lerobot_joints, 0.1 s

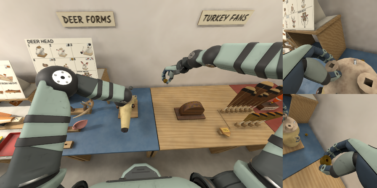R joints 151 27 21 100 12 -25 -31, 554 -173 387, -7 16 -98, 92 40 0, 19, tips 12 23 105, 20 55 105, 5 54 105, -8 36 47. L joints 119 4 44 102 69 25 75, 581 123 235, 49 -21 -85, -52 -85 -9, 22, tips 14 -21 104, 19 -55 105, 5 -58 105, -8 -37 46. Torso joints 838. Base. Head -3 48. Camera 133 -6 749, 66 -4 -75, -5 -100 0
{"right_j1.pos": 151.4, "right_j2.pos": 27.5, "right_j3.pos": 21.0, "right_j4.pos": 99.6, "right_j5.pos": 11.7, "right_j6.pos": -25.3, "right_j7.pos": -30.7, "right_grip.pos": 23, "right_thumb_x.pos": 12.3, "right_thumb_y.pos": 23.3, "right_thumb_z.pos": 104.6, "right_index_x.pos": 19.8, "right_index_y.pos": 54.7, "right_index_z.pos": 105.0, "right_middle_x.pos": 5.2, "right_middle_y.pos": 54.4, "right_middle_z.pos": 104.8, "right_ring_x.pos": -8.3, "right_ring_y.pos": 35.7, "right_ring_z.pos": 47.2, "left_j1.pos": 118.9, "left_j2.pos": 3.8, "left_j3.pos": 44.4, "left_j4.pos": 102.4, "left_j5.pos": 68.9, "left_j6.pos": 24.8, "left_j7.pos": 74.7, "left_grip.pos": 28, "left_thumb_x.pos": 14.3, "left_thumb_y.pos": -21.2, "left_thumb_z.pos": 104.0, "left_index_x.pos": 19.4, "left_index_y.pos": -54.5, "left_index_z.pos": 105.2, "left_middle_x.pos": 4.8, "left_middle_y.pos": -57.5, "left_middle_z.pos": 104.5, "left_ring_x.pos": -8.4, "left_ring_y.pos": -36.6, "left_ring_z.pos": 46.5, "t1.pos": 838.3, "forward.pos": 0.0, "left.pos": 0.0, "turn_left.pos": 0.0, "pan.pos": -3.1, "tilt.pos": 48.2}

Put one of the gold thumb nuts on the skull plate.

{"right_j1.pos": 151.3, "right_j2.pos": 27.4, "right_j3.pos": 21.1, "right_j4.pos": 99.4, "right_j5.pos": 11.7, "right_j6.pos": -25.4, "right_j7.pos": -30.7, "right_grip.pos": 5, "right_thumb_x.pos": 13.5, "right_thumb_y.pos": 37.1, "right_thumb_z.pos": 100.6, "right_index_x.pos": 18.5, "right_index_y.pos": 47.0, "right_index_z.pos": 102.7, "right_middle_x.pos": 4.3, "right_middle_y.pos": 48.5, "right_middle_z.pos": 102.5, "right_ring_x.pos": -8.3, "right_ring_y.pos": 35.4, "right_ring_z.pos": 47.2, "left_j1.pos": 118.5, "left_j2.pos": 3.8, "left_j3.pos": 44.3, "left_j4.pos": 102.1, "left_j5.pos": 68.5, "left_j6.pos": 24.8, "left_j7.pos": 74.4, "left_grip.pos": 9, "left_thumb_x.pos": 14.4, "left_thumb_y.pos": -29.3, "left_thumb_z.pos": 102.0, "left_index_x.pos": 19.5, "left_index_y.pos": -51.6, "left_index_z.pos": 104.2, "left_middle_x.pos": 4.8, "left_middle_y.pos": -53.5, "left_middle_z.pos": 103.5, "left_ring_x.pos": -8.4, "left_ring_y.pos": -36.6, "left_ring_z.pos": 46.4, "t1.pos": 838.1, "forward.pos": 0.1, "left.pos": 0.2, "turn_left.pos": 0.0, "pan.pos": -3.1, "tilt.pos": 48.2}
